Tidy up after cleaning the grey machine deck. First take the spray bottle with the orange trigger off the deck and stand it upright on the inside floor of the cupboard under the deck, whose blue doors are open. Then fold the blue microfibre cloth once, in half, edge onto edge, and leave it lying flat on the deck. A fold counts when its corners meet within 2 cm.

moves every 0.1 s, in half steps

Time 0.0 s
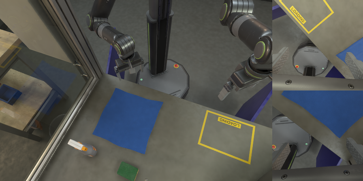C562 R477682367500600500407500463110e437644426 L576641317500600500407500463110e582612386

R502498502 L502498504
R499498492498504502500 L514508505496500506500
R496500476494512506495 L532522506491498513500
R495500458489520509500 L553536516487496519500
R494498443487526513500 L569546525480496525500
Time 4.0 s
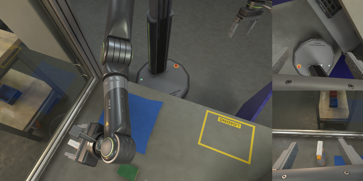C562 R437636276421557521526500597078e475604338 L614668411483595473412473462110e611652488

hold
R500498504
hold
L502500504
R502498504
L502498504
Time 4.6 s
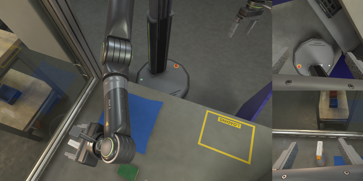C562 R437636276421557521526500597078e475604338 L614668411483595473412473462110e611652489

L502498504
hold
hold
L500500502
R502504506e506502496 L500506502e500508494
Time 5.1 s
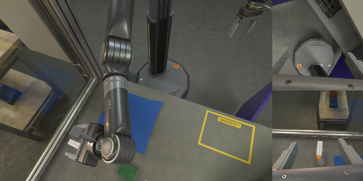C562 R437636276421557521526500597078e475604338 L614668411483595473412473462110e612652489

R500516506e506512496 L500518502e500520494
R500528504e506524496 L500530502e502532494
R500536504e506532496 L502538502e500540494
R502544504e508534497 L502546502e494542498
R502544504e508534497 L500546504e494542498
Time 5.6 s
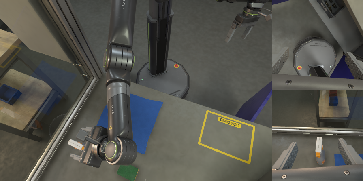C562 R437646276421557521526500597078e475612338 L614679411483595473412473462110e611660489

R502542504e506536496 L500544504e496542498
R500538504e506536496 L502542504e500542496
R500538506e504536496 L502542502e500542494
R500534504e504534496 L500538502e503542492
R500536504e504534496 L500538502e503542492
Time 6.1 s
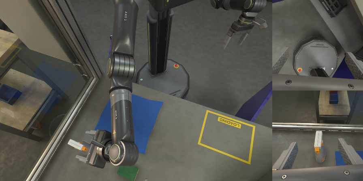C562 R437658276421557521526500597078e475624338 L614690411483595473412473462110e610672489

R502538504e506536496 L500538502e502542494
R502538506e506536496 L502540502e502542494
R502538504e506536496 L502540502e500542494
R500536504e504534496 L500540502e502542494
R500538504e504536496 L500540504e500542494
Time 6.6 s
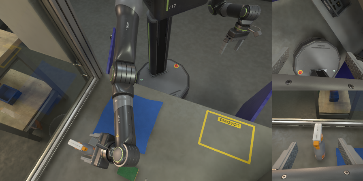C562 R437669276421557521526500597078e475635338 L614702411483595473412473462110e610683489

R500538504e504536496 L500538504e502542494
R502540504e506536496 L502540502e500542494
R502536504e504536496 L502540502e502542494
R502532504e502536498 L500536502e507542492
R500524504e500534498 L500526502e511540491
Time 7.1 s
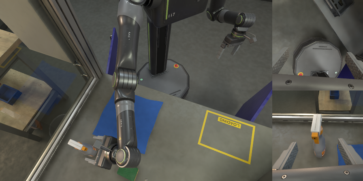C562 R437680276421557521526500597078e475646338 L614712411483595473412473462110e610694489

R500512506e502518498 L502514502e509524491
hold
hold
hold
hold
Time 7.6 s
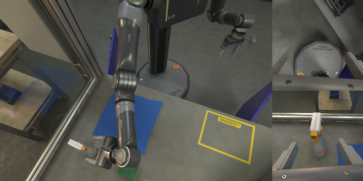C562 R437681276421557521526500597078e475649338 L614713411483595473412473462110e612697489

L500500502
R492502503500502500495
R469510508500504500500
R449518513500506500489
R433524518498508500500
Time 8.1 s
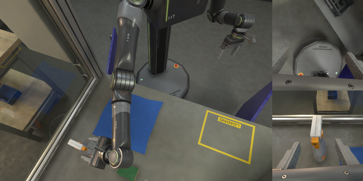C562 R429684278422557524529500596067e472648338 L614713411483595473412473462110e612697489

R431526517498506500496
R437524518500504500500
R449522519500502500495
R453520519
R455520519498500500497
